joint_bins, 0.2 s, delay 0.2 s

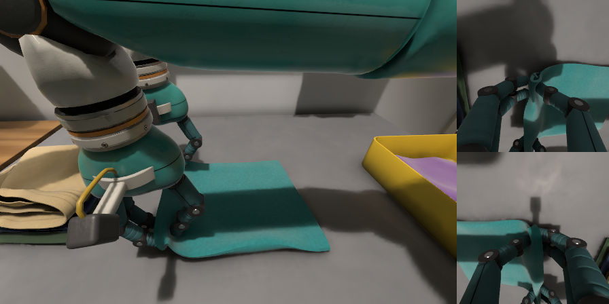R joints 76 13 -72 94 65 -98 -1, 345 66 828, 3 -9 -100, -6 99 -10, 4, tips 0 -10 143, 12 11 145, -12 11 145. L joints 83 41 -82 87 -94 69 -23, 486 78 828, 1 -11 -99, 7 -99 11, 7, tips 0 12 143, 12 -13 145, -12 -12 145. Torso joints 480. Base. Head -3 35. Camera 196 -4 1051, 82 -4 -57, -5 -100 0

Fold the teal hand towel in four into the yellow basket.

132 133 128 137 130 126 134 0 128 129 128 128 128 128 128 127 128 131 129 130 132 129 129 132 0 128 128 128 128 128 128 128 129 128 128 128 128 128 128 128
